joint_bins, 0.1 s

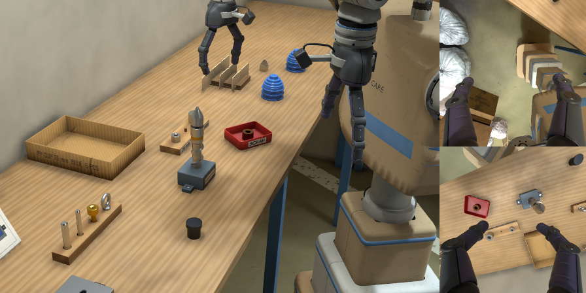R joints 144 8 -125 86 -71 53 122, 401 -166 286, 0 0 -100, 79 62 0, 79, tips 0 -48 146, 0 48 147. L joints -11 146 51 114 -83 60 -119, 279 300 345, 0 0 -100, 0 -100 0, 126, tips 0 75 146, 0 -74 147. Torso joints 497. Base. Camera 595 1052 753, -14 -86 -49, -99 15 3

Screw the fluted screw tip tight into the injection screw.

done
